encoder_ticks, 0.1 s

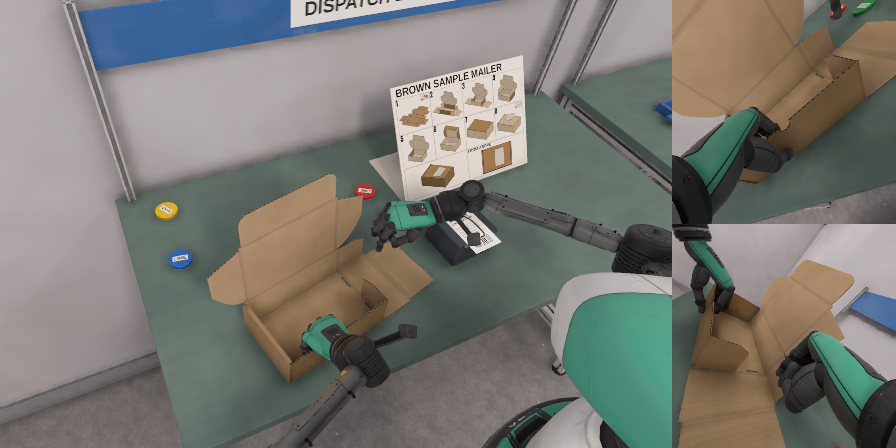R joints 58 52 -68 80 133 -42 -75, 559 -148 977, 20 43 -88, 36 81 47, 0, tips 21 44 81, 17 48 124, 6 43 74, -10 40 66, -22 39 60. L joints 50 41 -77 120 14 -78 76, 437 59 913, 11 -1 -99, -99 5 -11, 0, tips 16 -41 123, 20 -53 126, 5 -52 124, -13 -50 122, -28 -49 109. Torso joints 339. Base. Camera 53 371 1834, 53 -41 -74, -55 -83 7
2712,2642,1276,2961,3562,1575,1199,0,21,44,81,17,48,124,6,43,74,-10,40,66,-22,39,60,2622,2516,1167,3408,2207,1158,2914,0,16,-41,123,20,-53,126,5,-52,124,-13,-50,122,-28,-49,109,339,0,0,2048

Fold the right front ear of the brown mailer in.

2709,2595,1294,2845,3619,1529,1114,0,21,44,81,17,48,124,7,43,74,-10,40,66,-22,39,60,2617,2512,1162,3396,2203,1164,2917,0,20,-73,106,20,-32,115,5,-44,121,-12,-45,120,-27,-49,109,340,0,0,2048
